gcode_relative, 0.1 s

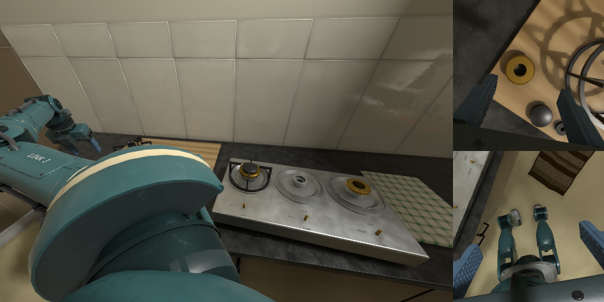R 402 -108 479, 0 0 -100, 0 -100 0, 110. L -171 811 145, 7 26 -96, 97 -25 0, 68. Base. Head 60 34. Camera 73 76 495, 41 72 -56, 87 -50 0

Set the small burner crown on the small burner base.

T2 G91 G1 X-3.5 Y3.3 Z-17.9
